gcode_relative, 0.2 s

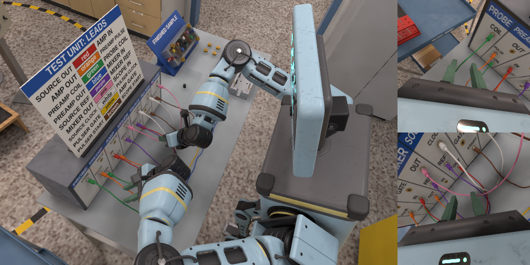R 514 -30 1002, 68 -16 -72, -50 -82 -28, 32. L 513 247 1045, 61 38 -69, 53 -85 0, 32. Base. Camera 256 486 1895, 14 -55 -82, -92 -38 10

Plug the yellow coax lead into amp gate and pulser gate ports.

T1 G91 G1 X-14.2 Y-40.1 Z-2.6 A-2.0 B1.5 C-7.3 S31.7
T2 G91 G1 X-16.6 Y-1.1 Z-10.1 A-0.2 B-0.3 C8.5 S31.8
